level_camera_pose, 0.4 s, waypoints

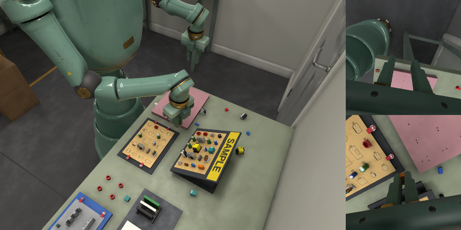R 30 721 529, 1 100 0, 73 -1 68, 7. L 102 678 862, 0 100 0, 86 0 -51, 30. Base. Camera 1585, 1 79 62, 100 -1 0
R507680382501600500573499568007 L525669465500600500586500449030 B500500500

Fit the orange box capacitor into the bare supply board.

R486681356501600499556500583005 L526669466
